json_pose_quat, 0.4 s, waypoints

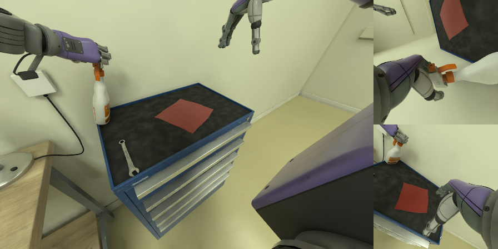R 414 -409 311, 0 0 -100, 100 1 0, 96, tips 15 -12 123, 21 106 124, 4 106 125, -13 107 122. L 750 -57 256, 90 -20 -38, 27 96 12, 47, tips 15 -16 124, 21 -78 125, 4 -78 126, -12 -77 122. Camera 153 -49 371, 63 -44 -65, -57 -82 0
{"right": {"position": [0.414, -0.409, 0.311], "rotation": [0.001, 0.704, 0.710, 0.001], "gripper": 0.096, "thumb": [0.015, -0.012, 0.123], "index": [0.021, 0.106, 0.124], "middle": [0.004, 0.106, 0.125], "ring": [-0.013, 0.107, 0.122]}, "left": {"position": [0.750, -0.057, 0.256], "rotation": [0.554, 0.147, 0.819, -0.025], "gripper": 0.047, "thumb": [0.015, -0.016, 0.124], "index": [0.021, -0.078, 0.125], "middle": [0.004, -0.078, 0.126], "ring": [-0.012, -0.077, 0.122]}}

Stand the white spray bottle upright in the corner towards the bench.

{"right": {"position": [0.462, -0.374, 0.264], "rotation": [-0.001, 0.634, 0.773, 0.003], "gripper": 0.082, "thumb": [0.015, -0.001, 0.124], "index": [0.021, 0.095, 0.125], "middle": [0.004, 0.094, 0.125], "ring": [-0.013, 0.094, 0.122]}, "left": {"position": [0.709, -0.047, 0.290], "rotation": [0.555, 0.147, 0.819, -0.026], "gripper": 0.046, "thumb": [0.016, -0.016, 0.124], "index": [0.021, -0.078, 0.126], "middle": [0.004, -0.077, 0.126]}}
